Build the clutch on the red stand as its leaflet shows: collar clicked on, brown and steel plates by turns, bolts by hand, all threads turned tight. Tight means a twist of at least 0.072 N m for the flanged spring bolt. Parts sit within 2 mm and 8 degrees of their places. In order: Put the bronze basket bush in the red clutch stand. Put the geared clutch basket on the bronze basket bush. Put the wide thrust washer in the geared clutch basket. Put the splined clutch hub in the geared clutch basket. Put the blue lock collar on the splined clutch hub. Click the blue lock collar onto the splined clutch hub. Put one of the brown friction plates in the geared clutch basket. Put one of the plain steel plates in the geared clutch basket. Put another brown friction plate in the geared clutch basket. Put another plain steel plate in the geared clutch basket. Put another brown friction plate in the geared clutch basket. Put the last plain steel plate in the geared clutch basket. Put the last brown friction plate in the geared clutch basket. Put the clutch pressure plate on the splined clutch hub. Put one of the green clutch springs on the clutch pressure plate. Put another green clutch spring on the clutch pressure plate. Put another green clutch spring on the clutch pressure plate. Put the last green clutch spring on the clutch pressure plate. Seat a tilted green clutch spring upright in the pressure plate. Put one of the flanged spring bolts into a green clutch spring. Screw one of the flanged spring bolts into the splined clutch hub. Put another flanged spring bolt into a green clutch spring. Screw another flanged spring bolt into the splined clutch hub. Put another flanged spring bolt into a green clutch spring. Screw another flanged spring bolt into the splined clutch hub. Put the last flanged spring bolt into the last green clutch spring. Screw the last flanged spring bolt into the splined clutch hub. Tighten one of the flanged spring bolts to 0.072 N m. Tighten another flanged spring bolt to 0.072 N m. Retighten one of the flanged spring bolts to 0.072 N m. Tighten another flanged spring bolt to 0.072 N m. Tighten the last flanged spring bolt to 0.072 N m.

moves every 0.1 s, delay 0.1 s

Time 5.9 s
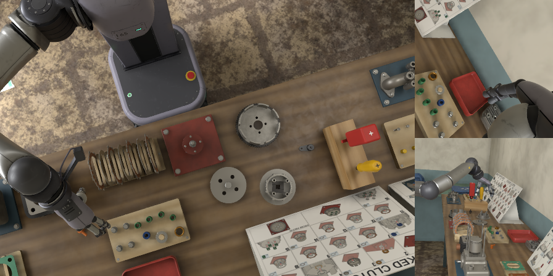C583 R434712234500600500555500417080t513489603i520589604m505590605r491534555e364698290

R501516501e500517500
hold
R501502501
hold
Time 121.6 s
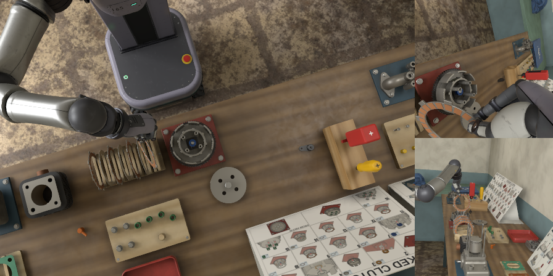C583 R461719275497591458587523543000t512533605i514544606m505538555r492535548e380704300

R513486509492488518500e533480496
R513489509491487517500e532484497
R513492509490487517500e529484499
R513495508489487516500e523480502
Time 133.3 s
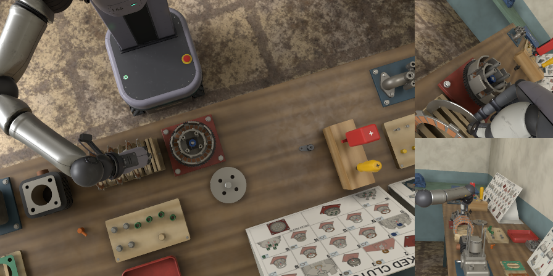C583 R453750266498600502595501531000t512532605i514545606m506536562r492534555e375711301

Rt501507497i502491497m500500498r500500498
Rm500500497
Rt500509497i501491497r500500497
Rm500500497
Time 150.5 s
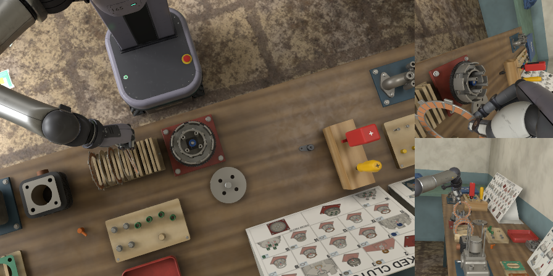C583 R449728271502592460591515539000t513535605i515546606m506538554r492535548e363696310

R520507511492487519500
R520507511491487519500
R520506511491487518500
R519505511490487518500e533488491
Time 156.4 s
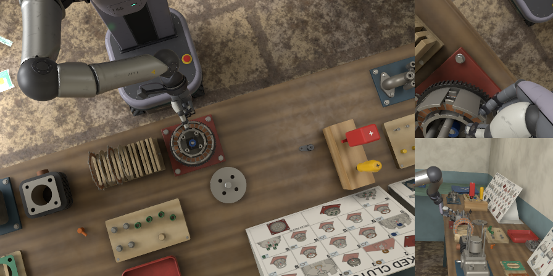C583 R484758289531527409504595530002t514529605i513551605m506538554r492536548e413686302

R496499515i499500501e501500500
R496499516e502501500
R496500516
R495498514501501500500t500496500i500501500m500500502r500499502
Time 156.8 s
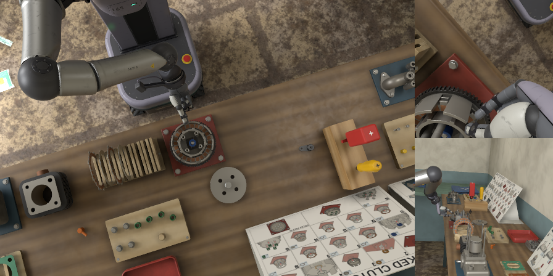C583 R483758294531527409504595530003t514529605i513552606m506538554r492536548e413685302

R492490506505506501500t499496500i500500499m500498503r500499504
R489481496510511502500m500498504r500499505
R486476489514515503500t499499500m500498504r500499504
R485474487516516502500t500500499m499501505r500499503e477493501
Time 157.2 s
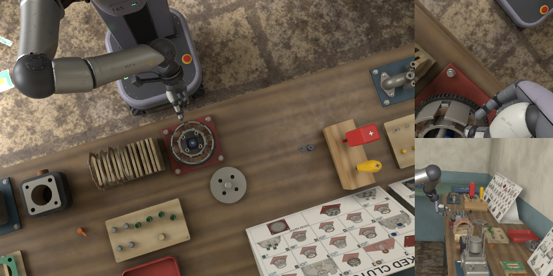C583 R479755295523534409506593536005t513526605i513552605m506536557r492535552e411683303

R485475486516517502500r500499502e478496500
R484477486516517501500m500501503
R485480486516517501500r500500501
R485482486516517500500m500500501
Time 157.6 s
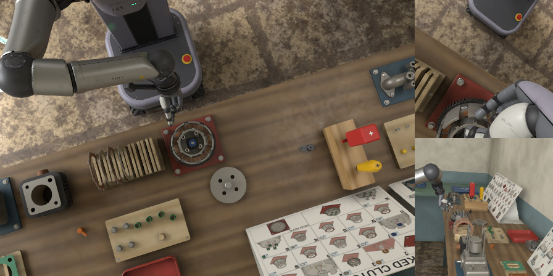C583 R473747290504552414512585552005t513526604i513552605m505536561r492534555e404681303

R485485485515517500500
R484489485515517499500
R484493485515517498500
R483496485515517497500
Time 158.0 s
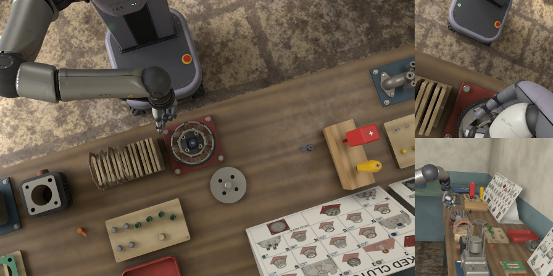C583 R467743285488567426524574563005t513526604i513552605m505536562r492534555e398682303

R484497485515517496500e484513497
R483498485514517495500
R484498485514517494500
R483499485513517494500
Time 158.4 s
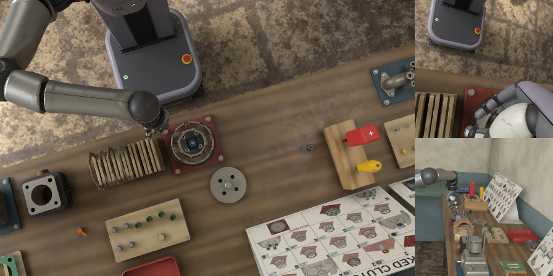C583 R461742280478579443541560568005t513526604i513552605m505536562r492534555e393685302

R483498485513517493500
R483498485513517492500
R483498485512517491500
R483498485512518491500
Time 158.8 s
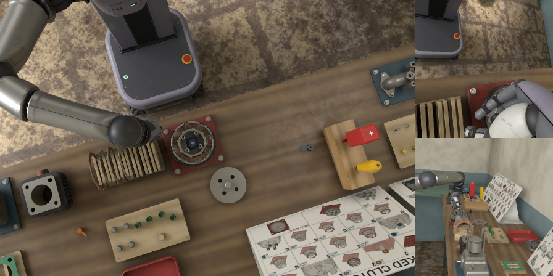C583 R455742275476589462559545567005t513526604i513552605m505536562r492534555e387689302

R483498486511518490500
R483498486510517489500
R482497486510517489500
R482497486509517489500
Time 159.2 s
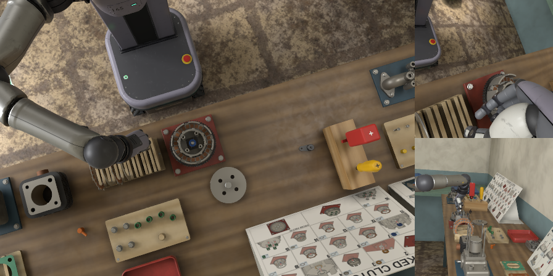C583 R449742270481596479577528557005t513526604i513552605m505536562r492534555e380693302

R482497486509518488500e479514505
R482497486509518488500
R482497486509517488500
R483497487508516489500
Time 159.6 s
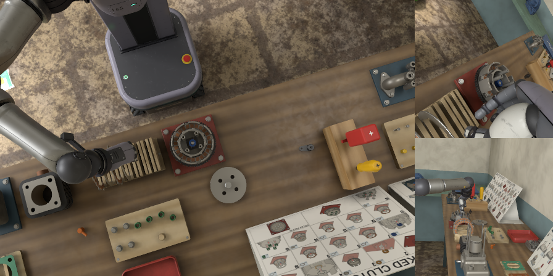C583 R443741266492599493590511542005t513526604i513552605m505536562r492534555e373697304

R488498491505511492500
R494498496
hold
hold
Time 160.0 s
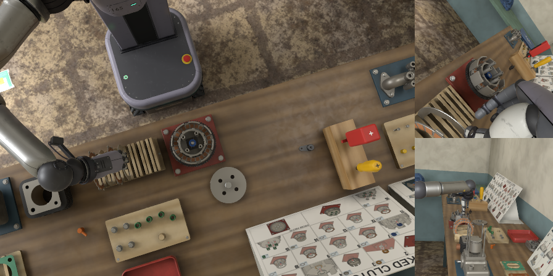C583 R440741263500600500595500531005t513526604i513552605m505536562r492534555e368699306

hold
R501509500501501500500
R502519498502501500500
R502525498
R501523499
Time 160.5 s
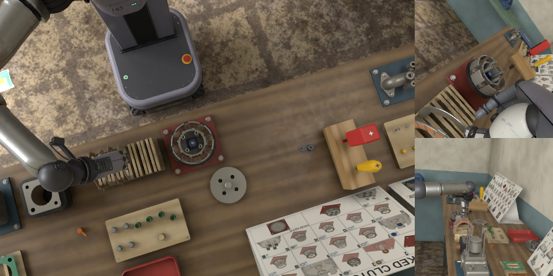C583 R440744262500600501595500530005t513526604i513552605m505536562r492534555e368700306

R500515501
hold
hold
Rt500503500i500498500
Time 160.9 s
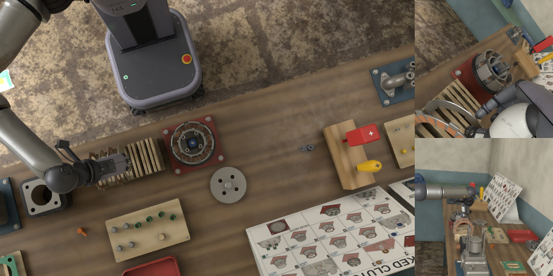C583 R440750262500600502595499530005t513526604i513552605m505536562r492534555e368702305

Rt499504500i500497500
hold
R501499501t500504500i501497500
Rt500504500i500497500
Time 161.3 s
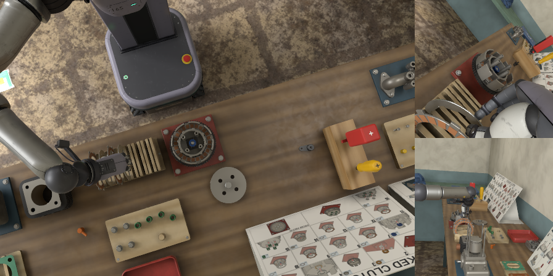C583 R440750262500600502595500530001t512529604i513550605m505536562r492534555e368702305

Ri500497500
Rt500504500i500496500
Rt500504500
Rt500504500i500496500
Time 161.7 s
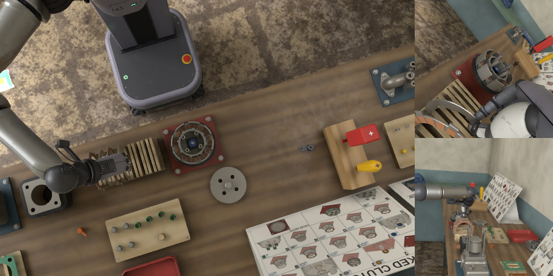C583 R440750262500600502595500530000t512533604i514547605m505536562r492534555e368702305

Rt500501499i500499499
Rt501505498i501494498m500500499r500500499
Rt501506497i501493497m500500497r500500497
hold
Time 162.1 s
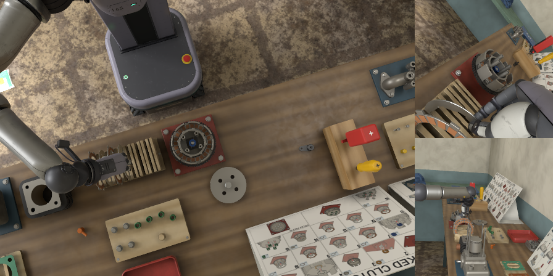C583 R440750262500600502595500530000t513534604i514545605m505537562r492534555e368702305

Rm500500497
Rm500500497r500500498
Rr500500498
Rm500500497r500500498
hold
Rm500500498r500501498
R501494501
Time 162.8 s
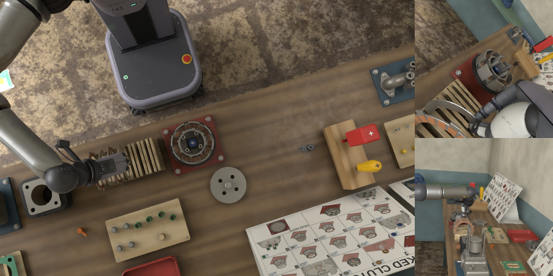C583 R440750262500600502595499530000t513534604i514545605m505537556r492534550e368702305

R501486501
R501472501
R501457501e502488501
R501448501
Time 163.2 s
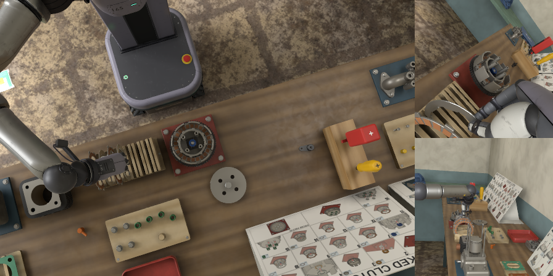C583 R440746262500600502595499530000t513534604i514545605m505537555r492535549e368701306

R500447501
R504459503499497503500
R510479506496492507500
R515496509493487512500
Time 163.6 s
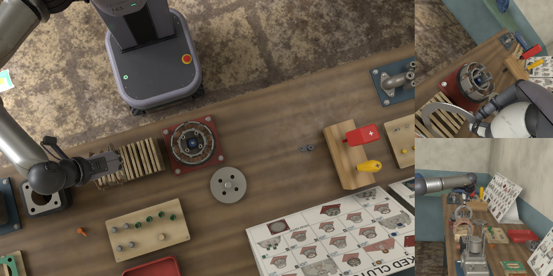C583 R440729262499600501595500531000t513535604i514545605m505537555r492535549e370695306

R518504511492484514500
R519506512491484515500
R519507512491484515500
R519506512491484515500
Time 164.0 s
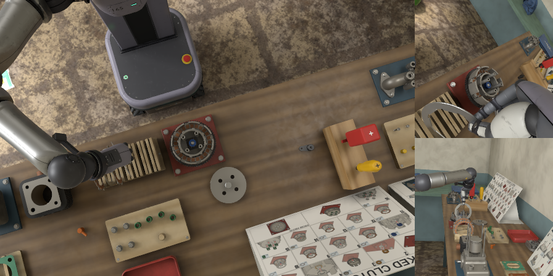C583 R445729265485599491588517545000t513535604i514545605m505537555r492535549e377691304

R518506512490484515500
R518506512490484514500e523492496
R518505512489484513500e522493497
R518504513489484513500
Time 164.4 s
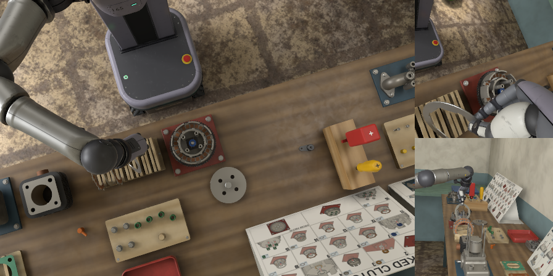C583 R450732268472593476573537557000t513535604i514545605m505537555r492535549e386687302

R518504513488484513500
R518504513487484512500
R517503513487484511500
R517502512486483510500
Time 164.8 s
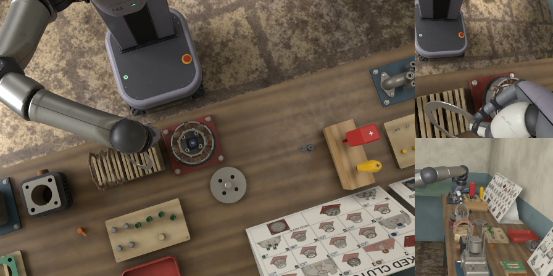C583 R456733272465583457554555563000t513534604i514545605m505537555r492535549e393684302

R516502512486484509500
R516502512485484509500
R516502513485484508500e516492503
R516502513484484507500
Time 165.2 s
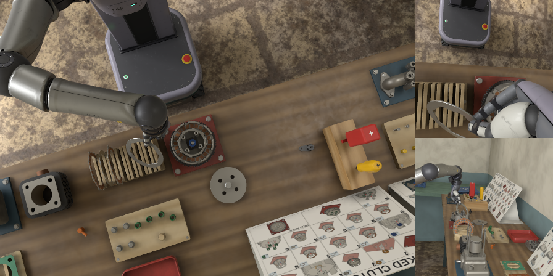C583 R462734275467570437535571561000t513534604i514545605m505537555r492535549e399680304

R516502512484484506500
R516502512484484506500
R515503512484484505500
R515505512483484504500
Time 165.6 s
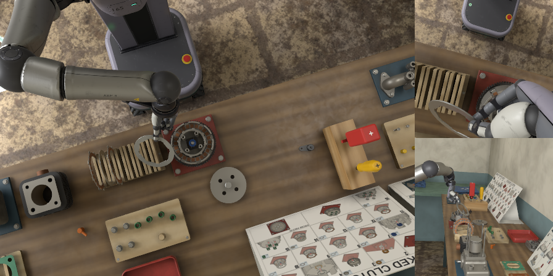C583 R467734278476554420518584551000t513534604i514545605m505537555r492535549e405677305

R515508512483484503500e512495504
R515510511483483502500e513497503
R515512511483483501500e513498503
R514515511483484501500e515499503
